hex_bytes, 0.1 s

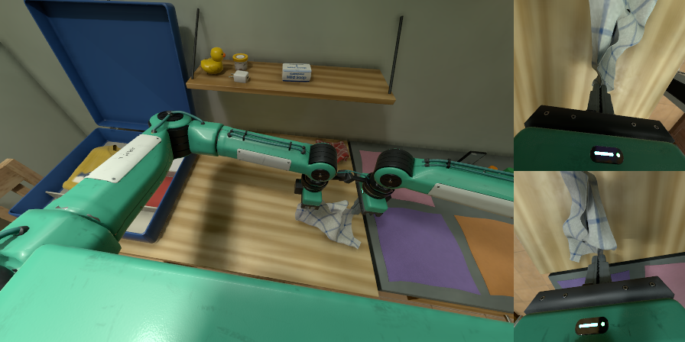R 313 549 276, 0 100 0, 16 0 99, 2. L 153 551 297, 0 100 0, -15 0 -99, 2. Base. Head 9 52. Camera 647, 0 79 62, 100 0 0

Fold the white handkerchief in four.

856836785800800800FFF77D7C0787800800800FFF800800800800800
